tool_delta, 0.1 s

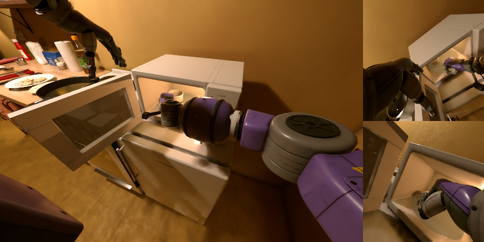R -85 334 480, -20 85 49, -1 -50 86, 0, tips 31 55 83, 19 37 120, 6 44 75, -10 40 67. L -225 120 392, 0 100 0, -38 0 -92, 96, tips 15 12 123, 21 -106 124, 4 -106 125, -13 -107 122. Camera 391, 0 65 76, 100 0 0

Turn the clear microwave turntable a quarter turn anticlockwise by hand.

R489519516500500500500t493491499i498508503m500500500r500500500 L500500500
